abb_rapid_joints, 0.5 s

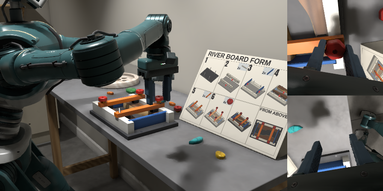R joints 102 52 -89 108 -80 98 -54, 430 -220 183, 0 0 -100, -93 -36 0, 51. L joints 83 20 -81 84 83 -96 -26, 501 63 94, 0 0 -100, 100 2 0, 34. Torso joints 388. Base. Camera 224 -1055 456, 18 94 -29, 98 -20 -2
T_ROB_R: MoveAbsJ [102.0,51.6,-88.6,108.2,-79.6,97.8,-53.8], vmax, fine, tool0;
T_ROB_R: g_MoveTo 51.4;
T_ROB_L: MoveAbsJ [83.4,20.5,-80.8,83.7,83.1,-96.1,-26.5], vmax, fine, tool0;
T_ROB_L: g_MoveTo 33.9;
Set_torso [388.1];
Set_base [0.0,0.0,0.0];

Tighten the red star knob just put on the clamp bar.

T_ROB_R: MoveAbsJ [101.9,51.5,-88.7,108.0,-79.6,97.8,-53.9], vmax, fine, tool0;
T_ROB_L: MoveAbsJ [83.5,20.4,-81.3,83.2,83.3,-95.6,-78.9], vmax, fine, tool0;
T_ROB_L: g_MoveTo 0.0;
Set_base [0.2,0.0,0.0];
